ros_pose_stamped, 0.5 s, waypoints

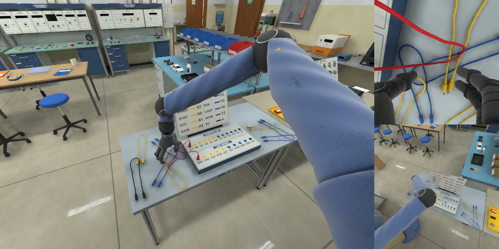R 751 45 48, 10 3 -99, -63 78 -4, 80, tips 0 -52 177, 15 50 178, -15 50 178. Base. Head -5 38. Camera 144 -11 752, 78 -7 -62, -9 -100 0
pose: {position: {x: 0.7507, y: 0.0450, z: 0.0477}, orientation: {x: -0.334, y: 0.941, z: -0.003, w: 0.054}}
gripper: {position: 0.0797}
thumb: {thumb_x: 0.0000, thumb_y: -0.0519, thumb_z: 0.1766}
index: {index_x: 0.0152, index_y: 0.0502, index_z: 0.1781}
middle: {middle_x: -0.0152, middle_y: 0.0503, middle_z: 0.1782}
base: {forward: 0.0000, left: 0.0000, turn_left: 0.000}
head: {pan: -0.088, tilt: 0.665}

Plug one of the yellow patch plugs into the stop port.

pose: {position: {x: 0.7446, y: 0.0329, z: 0.0295}, orientation: {x: -0.329, y: 0.942, z: -0.052, w: 0.043}}
gripper: {position: 0.0791}
thumb: {thumb_x: 0.0000, thumb_y: -0.0519, thumb_z: 0.1767}
middle: {middle_x: -0.0152, middle_y: 0.0502, middle_z: 0.1782}
